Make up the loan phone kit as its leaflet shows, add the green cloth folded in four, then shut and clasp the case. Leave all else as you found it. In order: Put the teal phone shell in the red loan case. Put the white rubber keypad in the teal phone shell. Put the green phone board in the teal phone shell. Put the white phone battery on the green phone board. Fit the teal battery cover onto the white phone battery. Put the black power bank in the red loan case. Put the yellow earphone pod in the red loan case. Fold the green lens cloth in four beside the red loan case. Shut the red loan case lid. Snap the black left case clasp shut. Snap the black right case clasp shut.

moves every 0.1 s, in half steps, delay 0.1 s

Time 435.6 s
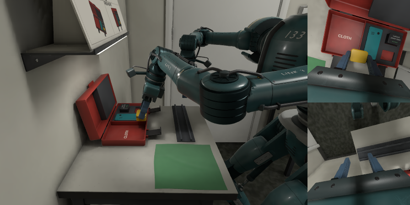C525 R535581445499600500498500400054e564527516 L489584409466594500501500600049e533537341

R524500503e507504505 L492498582501502502500e506488583
L493504579503502501500e510496581
L491504571
L492506561500502500500
L493516542
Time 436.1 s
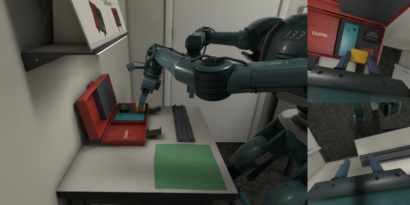C525 R540581446500600500498500400054e565527516 L486584429466594501502500600049e536534362

L493524524
L493520508
L497508504
hold
hold
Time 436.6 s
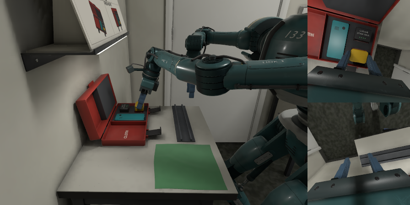C525 R540581445500600499498499400054e565527516 L485588433466594501503500600049e537536366

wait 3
L500502500
L497506499
L497508499
hold
L500502500
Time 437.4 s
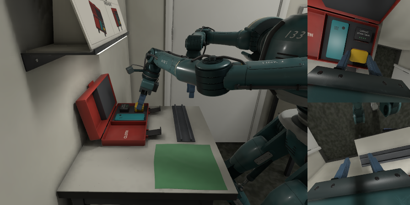C525 R540581445500600499498499400054e565527516 L485589433466594501503500600049e538536366

hold
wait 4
L501502502
hold
L498502501
L497502499
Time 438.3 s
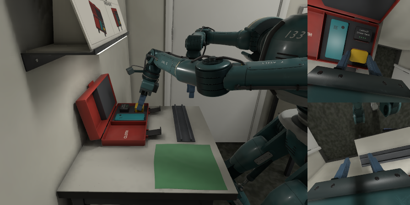C525 R540581445500600499498499400054e565527516 L485589433466594501502500600049e538537367

L500504500
hold
L500502500
L500502500
L500504500
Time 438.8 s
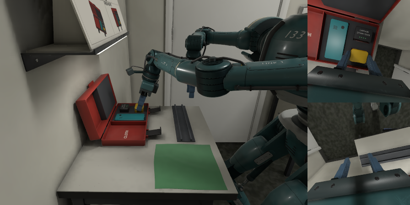C525 R540581445500600499498499400054e565527516 L485590433466594501502500600049e538537367

hold
hold
L500502500
hold
L500502500
hold
